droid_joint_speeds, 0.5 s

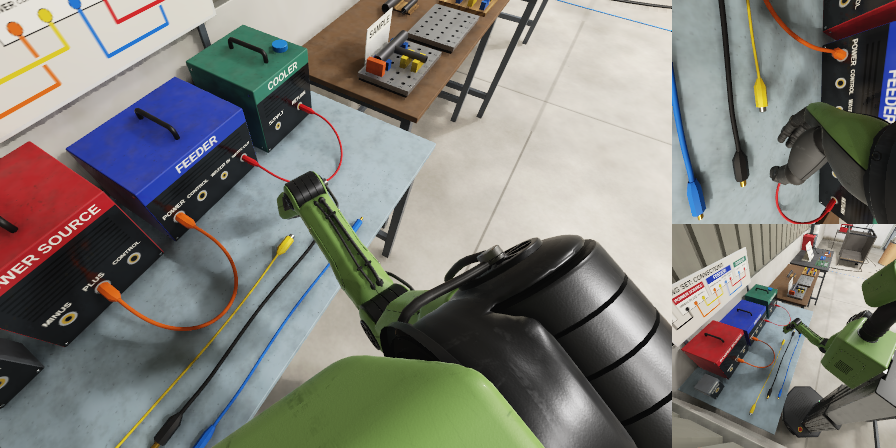R joints 13 4 87 -69 -70, 552 -239 103, 23 -62 -75, 56 71 -43, 39, tips 15 20 124, 24 73 125, 7 73 125, -10 40 66. Torso joints 909. Base. Head -33 58. Camera 108 -38 800, 44 -29 -85, -55 -84 0

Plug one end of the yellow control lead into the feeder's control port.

[-0.19, -0.06, 0.10, 0.40, 0.57, 0.60, -0.001, 0.003, 0.000, 0.000, 0.000, 0.000, 0.000, 0.000, 0.000, 0.000, 0.000, 0.000, 0.000, 0.000, 0.000, 0.000, 0.00, 0.00]
